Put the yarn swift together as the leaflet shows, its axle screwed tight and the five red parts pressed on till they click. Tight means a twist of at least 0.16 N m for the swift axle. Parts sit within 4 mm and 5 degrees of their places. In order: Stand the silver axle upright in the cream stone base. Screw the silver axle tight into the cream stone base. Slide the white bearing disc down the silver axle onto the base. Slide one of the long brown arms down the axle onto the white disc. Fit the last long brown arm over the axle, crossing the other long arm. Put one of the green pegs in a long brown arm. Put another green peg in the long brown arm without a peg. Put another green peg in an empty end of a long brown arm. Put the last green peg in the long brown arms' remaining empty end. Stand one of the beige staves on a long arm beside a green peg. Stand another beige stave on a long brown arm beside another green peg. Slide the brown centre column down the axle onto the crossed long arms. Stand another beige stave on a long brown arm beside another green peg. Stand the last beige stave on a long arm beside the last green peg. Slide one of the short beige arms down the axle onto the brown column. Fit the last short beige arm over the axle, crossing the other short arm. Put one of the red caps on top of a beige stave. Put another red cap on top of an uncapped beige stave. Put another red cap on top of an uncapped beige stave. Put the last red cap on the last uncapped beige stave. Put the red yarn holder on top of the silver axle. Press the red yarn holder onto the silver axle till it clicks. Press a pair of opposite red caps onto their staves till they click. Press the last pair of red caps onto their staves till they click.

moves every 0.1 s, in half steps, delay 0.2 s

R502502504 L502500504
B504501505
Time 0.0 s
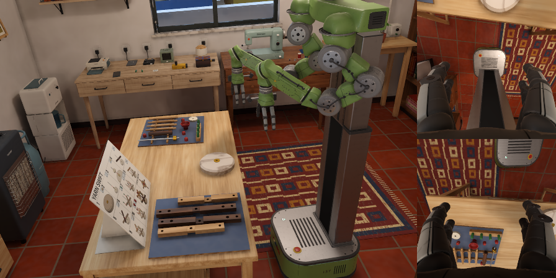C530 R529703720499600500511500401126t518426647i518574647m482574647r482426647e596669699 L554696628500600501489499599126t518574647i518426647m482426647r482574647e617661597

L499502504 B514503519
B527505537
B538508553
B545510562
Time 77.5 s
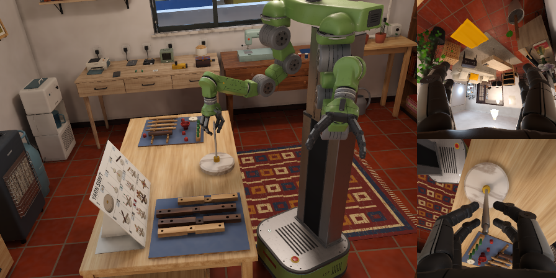C530 R490707634500600501423500436025t519480647i518520647m482520647r482480647e558666669 L582640468470570435591500458126t518574647i518426647m482426647r482574647e608664547

R498502489498390499500e482478484
R501502488500392500500
R501498488499404502500
R503502492500420500500
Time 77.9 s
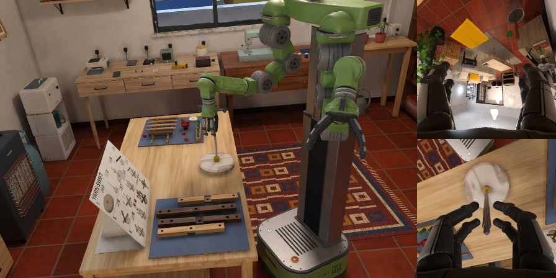C530 R488707630500600500501500400025t519480647i518520647m482520647r482479647e556661668 L583640468470569435591500458126t518574647i518426647m482426647r482574647e608664547

R502502497500454500500
R503502502499482502500
hold
hold
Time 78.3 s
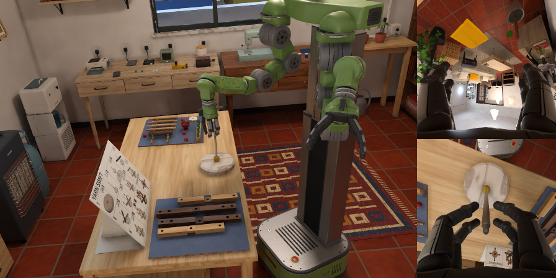C530 R489708628500600500538500407025t519480647i518520647m482520647r482479647e556660668 L582640468470570435591500458126t518574647i518426647m482426647r482574647e608664547

Rt500503500i500497500m500497500r500503500
Rt500505500i500495500m500495500r500506500
Rt500505500i500494500m500495500
Rt500505500i500494500m500495500r500506500
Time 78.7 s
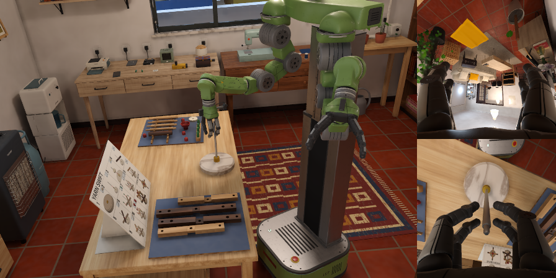C530 R489708628499600500538500408018t519483647i518517647m482517647r482483647e557660668 L582640468470570435591500458126t518574647i518426647m482426647r482574647e608664547

R502500504t500505500i500494500m500495500r500506500
Rt500505500i500494500m500495500r500506500
Rt500505500i500494500m500495500r500506500
Rt499500500i500499500m500495500r500506500
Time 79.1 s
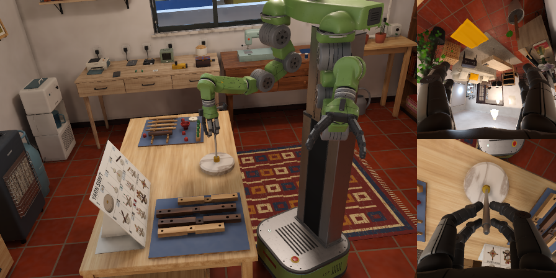C530 R489707628499600500538500407008t519488647i518512647m482512647r482489647e557660668 L582640468470570435591500458126t518574647i518426647m482426647r482574647e608664547

Ri500500499m500495500r500506500
Rm500495500
Rt500506498i500491497m500496498r500505497
Rt501510497i500486495m500491495r500510494
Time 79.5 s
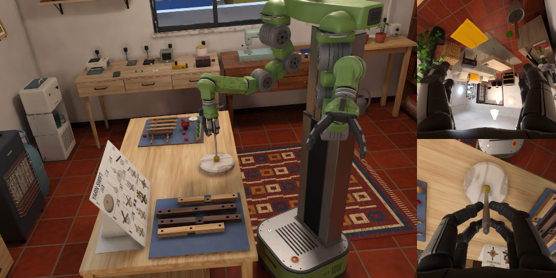C530 R489707628499600500538500407008t518488647i518512647m482508647r482494648e557660668 L582640468470570435591500458126t518574647i518426647m482426647r482574647e608664547

R501502506500506500500t501512495i500483493m500488493r500513492
R500502510500530500500
R499502514500560500500r500512494
R502502518500586500500t500510496
R502502521500602500500
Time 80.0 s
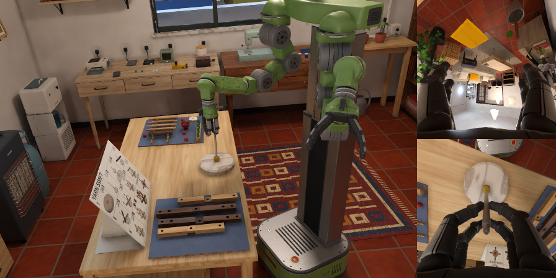C530 R488708629499600500517500402005t518490647i518511647m482507646r482496646e556661668 L582640468470570435591500458126t518574647i518426647m482426647r482574647e608664547

R505502521500608500500
R508502520500608500500
R514502518498608499500
R517502514498608499500
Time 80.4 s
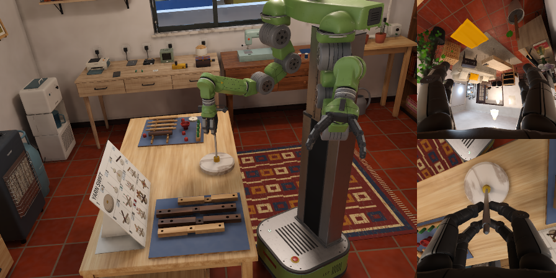C530 R489708633499600500454500411005t518490647i518511647m482507646r482496646e557666669 L582640468470570435591500458126t518574647i518426647m482426647r482574647e608664547

R517502510500610500500e495512494
R520500507500606500500e495510494
R519500501500596500500e495510494
R516500499500578500500
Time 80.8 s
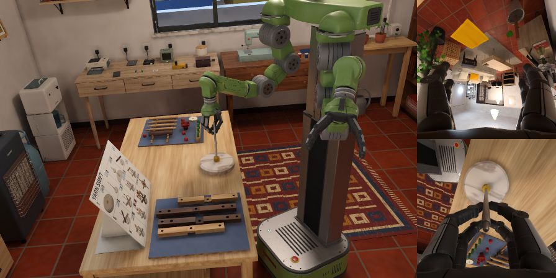C530 R491708636500600501405500470002t517491647i518509647m482507646r482496646e559669670 L582640469470570435591500458126t518574647i518426647m482426647r482574647e608664547

R510500497498546499500i499487495
Ri499488495
R501500496498502499500i499488495
Ri498488495
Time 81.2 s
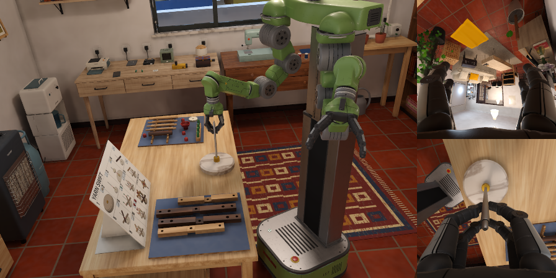C530 R494708637500600501401500516000t517492646i518508646m482507646r482496646e560671671 L583640469470570435591500458126t518574647i518426647m482426647r482574647e607664546

Rt501506497i499491496m500491496r500509496
Rt501502499i500497499m500497499r500503499
Rt500499500i500501500m500501500r500499500
Rt500499500i500501500m500501500r500499500
Rt501498500i500502500m500502500r500498500
Ri500502500m500502500r500498500
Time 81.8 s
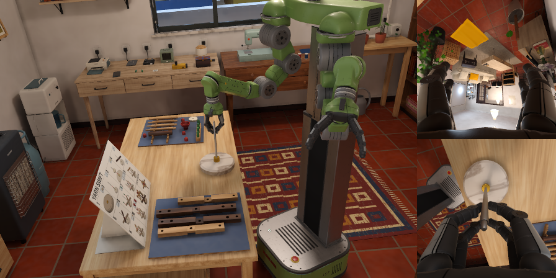C530 R494708636500600501401500517004t516490647i518509647m482508646r482494646e560671671 L583640469470570435591500458126t518574647i518426647m482426647r482574647e607664546

Rt501496499i500505499m500505500r500493500
Rt501489499i500511499m500511500r500487500
Rt501483499i500515500m500516500r500482500
Rt501483500i500517500m500518500r500481500
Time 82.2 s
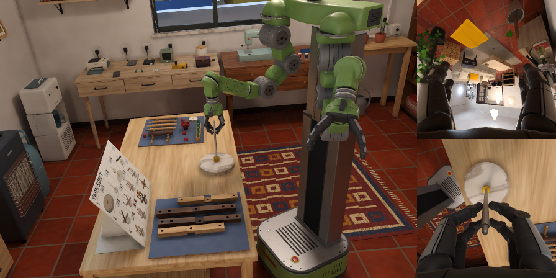C530 R494708635500600500401500516012t517485647i518513646m482512646r482490646e560671670 L583640468470570435591500458126t518574647i518426647m482426647r482574647e608664546

Rt501491500
Rm500508500
R504500505
R504486518
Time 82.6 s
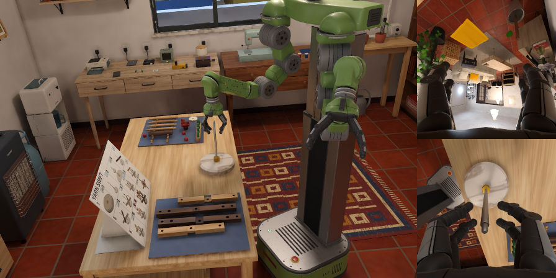C530 R494707635500600500401500516047t518468646i518531646m482530646r482470646e560671671 L582640468470570435591500458126t518574647i518426647m482426647r482574647e608664547

R505470533
R505458545500498503500
R497456552504498505500
R471458551511496515500e487470493
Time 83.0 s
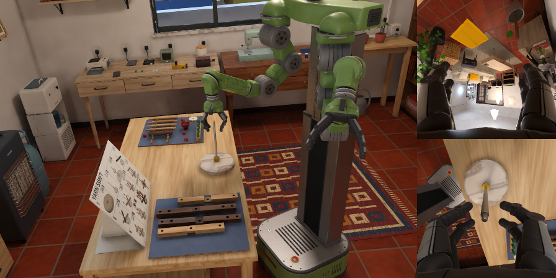C530 R494702641499600500401499515048t519468646i518532646m482532646r482469646e562667672 L582640468470570435591500458126t518574647i518426647m482426647r482574647e608664547

R440464546520496527500e475486487
R421480534528496537500e468512479 Le497502488
R420498526536496543500
R456516517536492538500
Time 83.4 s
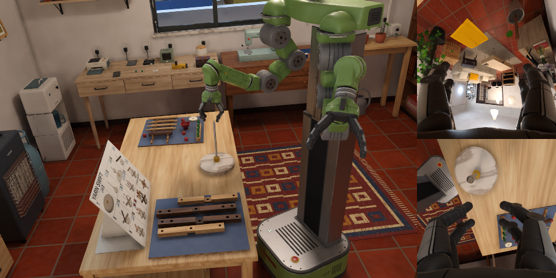C530 R486694649486599510402485512048t519468646i518532646m482532646r482469646e560665672 L583640469470570435591500458126t518574647i518426647m482426647r482574647e608664547

R502530514537488531500
R555548513534484522500
R591558511534478515500
R612562509531474508500
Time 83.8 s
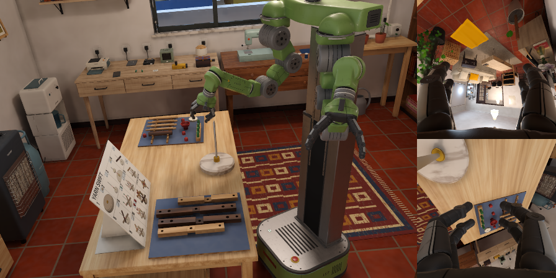C530 R479698652462587532408460499048t519468646i518532646m482532646r482469646e568673674 L582640468470570435591500458126t518574647i518426647m482426647r482574647e608664547

R617562505529470501500
R617566498531462495500
R613570487531454491500
R591572472533444489500
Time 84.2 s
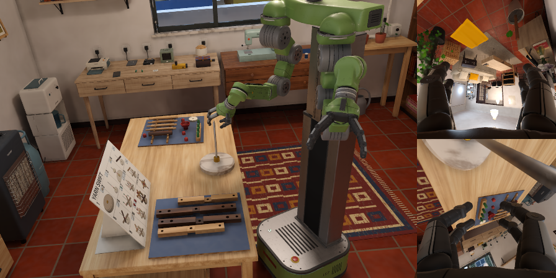C530 R502709653451577541413459472048t519468646i518532646m482532646r482468646e583675691 L583640468470570435591500458126t518574647i518426647m482426647r482574647e607664547

R568572457531436488500
R531566446531432485500
R496558438528428485500
R459552434525428486500
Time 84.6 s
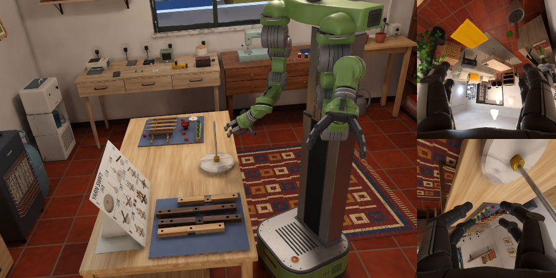C530 R518725644438571534436479426048t519468646i518532646m482532646r482468646e580676700 L582640468470570435591500458126t518574647i518426647m482426647r482574647e607664547

R438550436523430489500
R425546453515444493500
R425542473510460497500
R439532493504478498500
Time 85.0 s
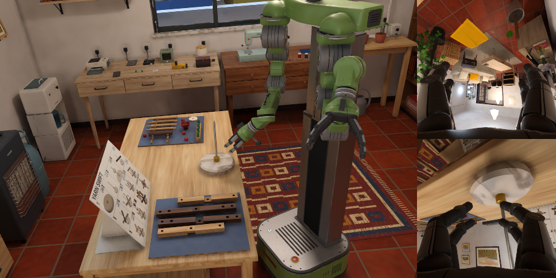C530 R509734632432571517472497404048t519468646i518532646m482532646r482468646e581680695 L583640468470570435591500458126t518574647i518426647m482426647r482574647e607664547

R456522503
R475512504
hold
hold
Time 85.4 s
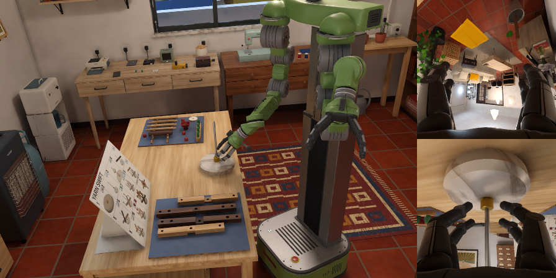C530 R497740630431572510486500401048t519468646i518532646m482532646r482468646e582682691 L582640468470570435591500458126t518574647i518426647m482426647r482574647e607664547

hold
R499502504
hold
R491506506
R481512506500498500500
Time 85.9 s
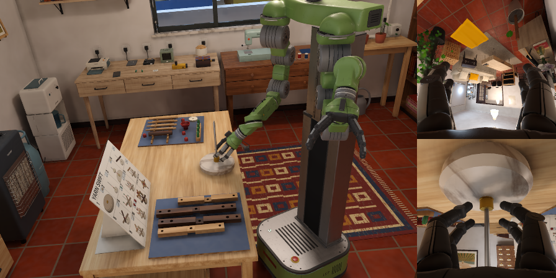C530 R496740630431572510486499401048t519468646i518532646m482532646r482468646e582682691 L582640468470570435591500458126t518574647i518426647m482426647r482574647e607664547

R475514507
R477512505
R485506504
hold
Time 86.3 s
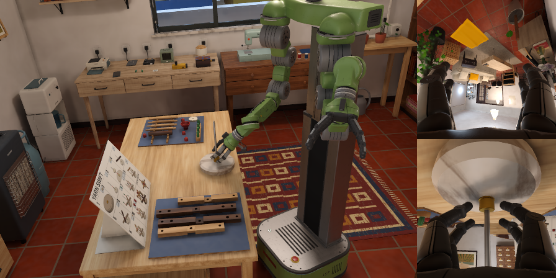C530 R492742630431572509486500401048t519468646i518532646m482532646r482468646e581683688 L582640468470570435591500458126t518574647i518426647m482426647r482574647e607664547

hold
hold
Rt500505500i500495500m500495500r500505500
Rt500511500i500489500m500489500r500511500
Rt500511500i500489500m500489500r500511500
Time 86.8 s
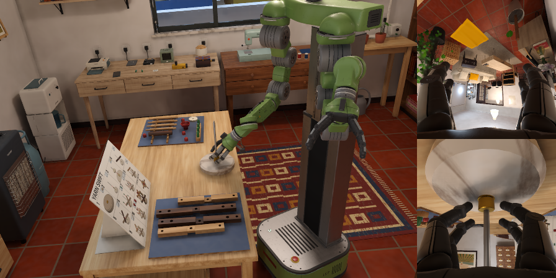C530 R491742630431572509486500401043t519471646i518530646m482530646r482471646e581683688 L583640468470570435591500458126t518574647i518426647m482426647r482574647e607664547

Rt500511500i500489500m500489500r500511500
Rt500502499i500496499m500496499r500504499
Rt500510496i500485495m500486495r500514495
Rt500520491i500471486m500474487r500526487
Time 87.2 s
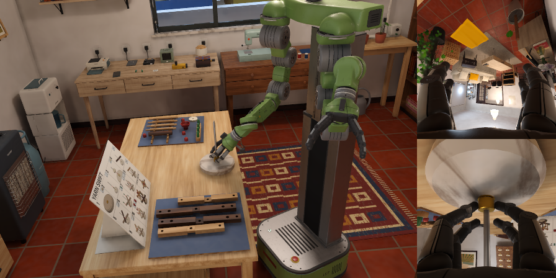C530 R491742630431572509486500401026t519479647i518522647m482519646r482481646e581683688 L582640468470570435591500458126t518574647i518426647m482426647r482574647e607664547

Rt500525488i500464481m500469483r500531483
R502502504500508500500m500480488r500520488
R502502504497522500500t500527488i500463481m500480489r500520489
R500502503497534500500
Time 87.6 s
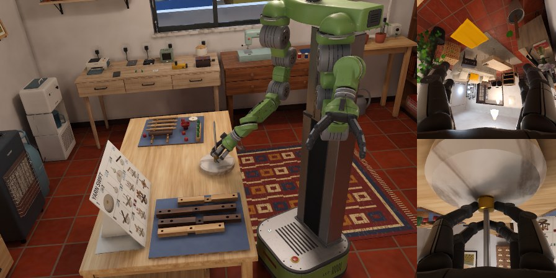C530 R491742631431572512483500402023t519481645i518520646m482505640r482495640e581683687 L582640468470570435591500458126t518574647i518426647m482426647r482574647e607664547

R500502503500540500500
R499502502500540500500
R499502502500540500500
R500502503500542500500
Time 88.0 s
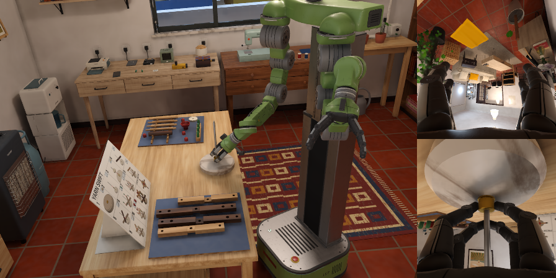C530 R491742631437572529457499410023t518480646i518519645m482505641r482495641e575684680 L583640468470570435591500458126t518574647i518426647m482426647r482574647e607664547

R500502503500542500500i500465482
R499502504500542500500
R499502504500542500500i500466483m500481489r500519489
R499500504498542499500
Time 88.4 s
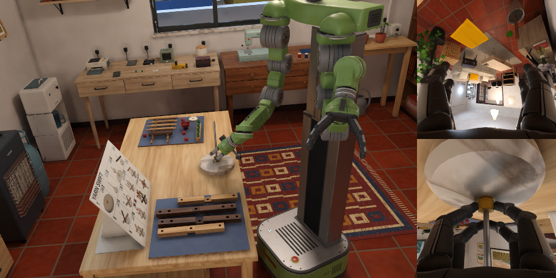C530 R492742631446571544436499423023t518480646i518519645m482505641r482495641e568684670 L583640468470570435591500458126t518574647i518426647m482426647r482574647e607664547

R498500506498542499500i500467485m500481490
R498500506499542502500
R498500506499542502500
R499502504500540500500t501527487i499469486m500482490r500518490
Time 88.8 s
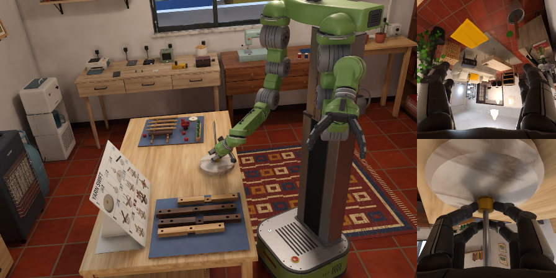C530 R492742632462572559415499447023t518479647i518518645m482505641r482495641e561682661 L582640468470570435591500458126t518574647i518426647m482426647r482574647e608664547

R501502506500534500500
R502500504500526500500i499471487m500483490r500517490
Rt502527487i499472488
Rt501528487i499472488r500517491
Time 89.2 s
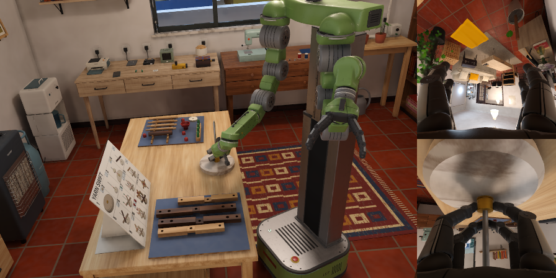C530 R492742632475571565406499465022t518479647i518517644m482505641r482495641e555680654 L582640468470570435591500458126t518574647i518426647m482426647r482574647e608664547

Ri499472489m500483491
Ri498472489
Rt501514495i499485495m500491496r500509496
Rt500499500i500499500m500499500r500501500
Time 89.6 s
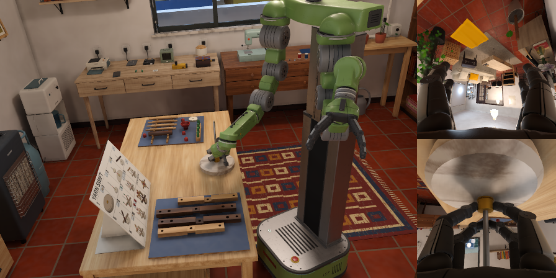C530 R492742632475572565406499466023t518479647i518518645m482506642r482494642e555680653 L583640468470570435591500458126t518574647i518426647m482426647r482574647e608664547

Rt500499500i500500499m500501500r500499500
Rt500499500i500501500m500501500r500499500
Rt500499499i500501499m500502499r500498499
Rt500498499i500502500r500498499
Rt500492499i500510501m500514502r500486502
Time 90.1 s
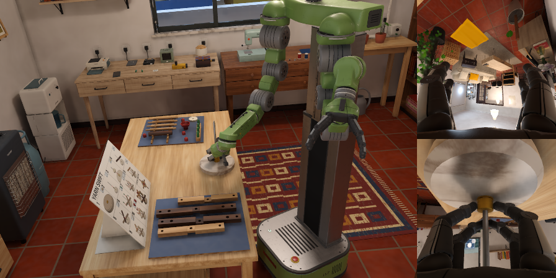C530 R492742632476572566406499466028t518476647i518520645m482508642r482493642e554680653 L582640468470570435591500458126t518574647i518426647m482426647r482574647e608664547

Rt500490500i500516502m500520504r500480504
Rt500494500i500512501m500519504r500481504
Ri500504501m500512503r500487503
Rt501501500m500507501
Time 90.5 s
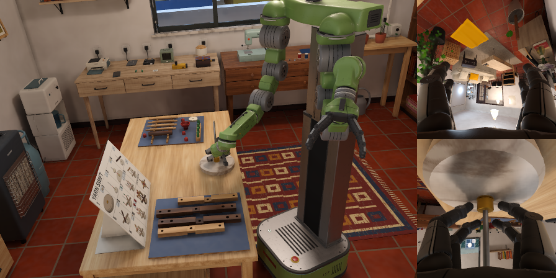C530 R492742632476571566406499466050t518467647i518534646m482527645r482473645e554680653 L582640468470570435591500458126t518574647i518426647m482426647r482574647e608664547

hold
Rm500502500r500498500
hold
hold
R509490487t500494500i500505500m500506500r500494500
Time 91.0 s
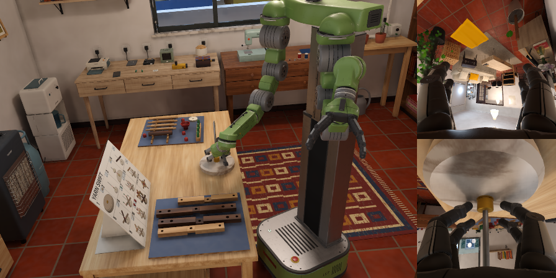C530 R492742632476572566406499466048t519468647i518532647m482531646r482468646e554680653 L582640468470570435591500458126t518574647i518426647m482426647r482574647e608664547

R518480468t500489500i500511500m500511500r500489500
R521468454i500510500
R522462452
R517450463498498499500
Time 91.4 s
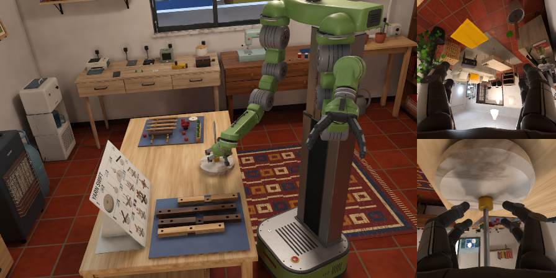C530 R495739626476572565406499466066t519459647i518541647m482540646r482460647e554678650 L582640468470570435591500458126t518574647i518426647m482426647r482574647e608664547

R509438484494496498500
R495418521491492496500
R483400552489490495500
R473398575487488493500
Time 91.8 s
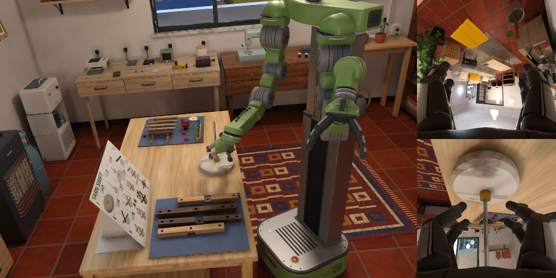C530 R496725621474574562407499463070t519457647i518543647m482542646r482457646e556673651 L582641468470570435591500458126t518574647i518426647m482426647r482574647e608664547

R464404588489488495500
R460414597491490496500
R456420602491490496500
R450428607492490497500
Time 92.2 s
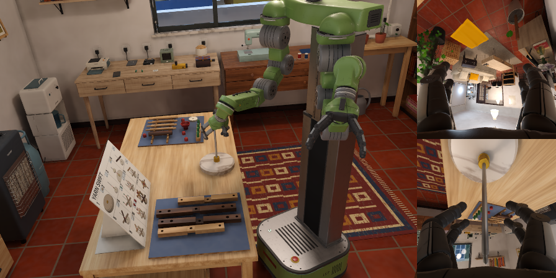C530 R489705637472581551411498455070t519457647i518543647m482542646r482457646e560667663 L583640469470570435591500458126t518574647i518426647m482426647r482574647e608664547

R444438612494490498500e492476521 Le493502485
R440454617494490498500e484488516
R437468622496490499500e476498512
R433486624499492502500
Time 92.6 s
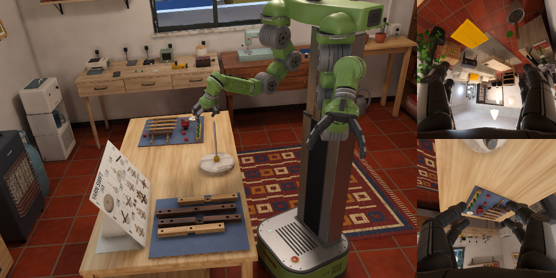C530 R478691659470585544415497448070t519457647i518543647m482542646r482457646e561664670 L582640468470570435591500458126t518574647i518426647m482426647r482574647e607664546

R431498623500492503500
R431512623502492504500
R431522620504492505500
R433534617506494505500
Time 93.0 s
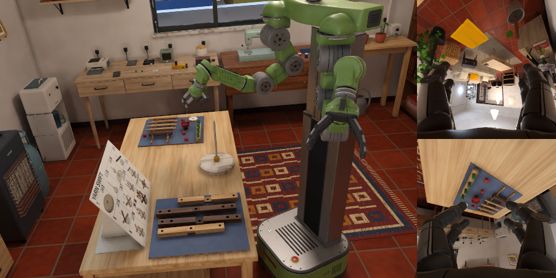C530 R464690683467585541418496443070t519457647i518543647m482542646r482457646e555667674 L582640468470570435591500458126t518574647i518426647m482426647r482574647e607665546

R437542615508496506500
R443550614509496509500e464512519
R445556614509496509500
R454562612510496507500
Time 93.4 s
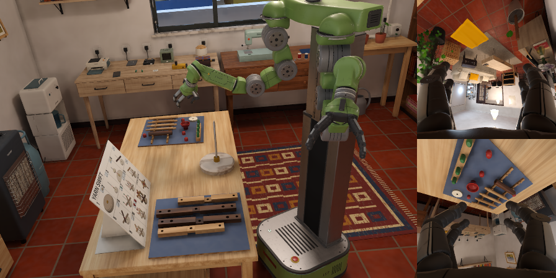C530 R450698706464582544420497440070t519457647i518543647m482542646r482457646e548670678 L582640468470570435591500458126t518574647i518426647m482426647r482574647e608665546

R463566614511496508500
R479570618511498508500
R497570621510498507500
R518570622510500507500
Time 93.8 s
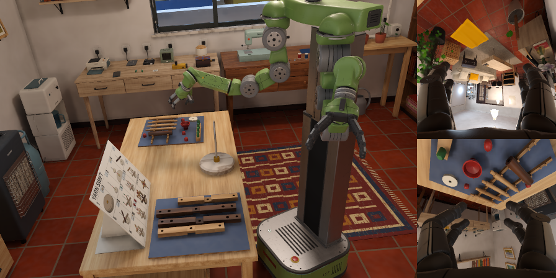C530 R442710729460577549421498438070t519457647i518543647m482542646r482457646e543674684 L582640468470570435591500458126t518574647i518426647m482426647r482574647e608665546

R539568617508500506500
R559572609506500505500
R568576598506500505500
R559582572
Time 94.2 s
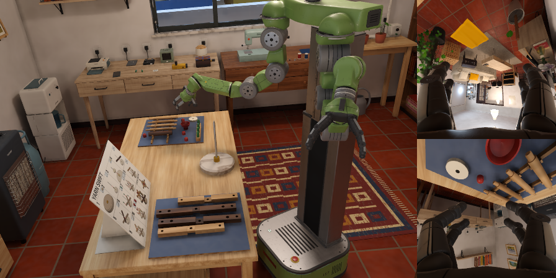C530 R449723753457573553422499438070t519457647i518543647m482542646r482457646e546678690 L582640468470570435591500458126t518574647i518426647m482426647r482574647e608665546

R540580544
R519568521
R507554507
R500532503
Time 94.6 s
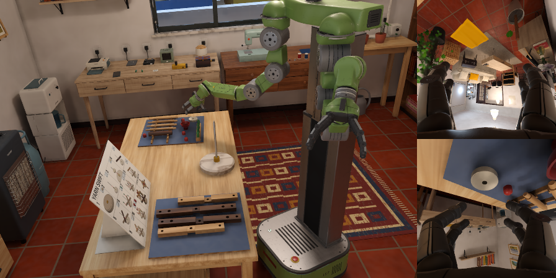C530 R457740763456572554422499438070t519457647i518543647m482542646r482457646e550682692 L583640468470570435591500458126t518574647i518426647m482426647r482574647e608665546

R502514501
R503504502
hold
R502504504
